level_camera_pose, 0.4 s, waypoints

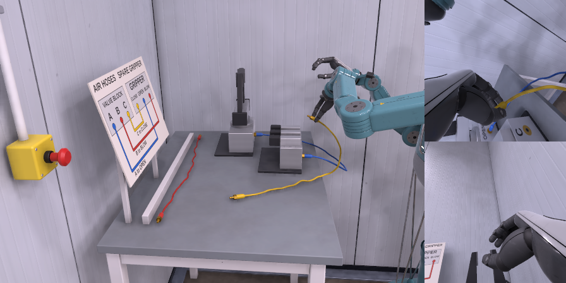R 405 315 1534, -94 16 -31, -32 -75 58, 26, tips 15 26 125, 21 67 126, 4 67 125. L 389 488 1468, -45 89 8, -18 0 -98, 9, tips 15 -35 124, 21 -59 126, 5 -60 125. Base. Camera 1520, -2 36 93, 100 5 0
R601579633406516469468425558026t500500500i500500500m500500500 L597622617455589508482500402009t500500500i500500500m500500500 B500500500

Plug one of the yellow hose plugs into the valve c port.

L596634614480598503485500401000t502483494i499513495m499505498
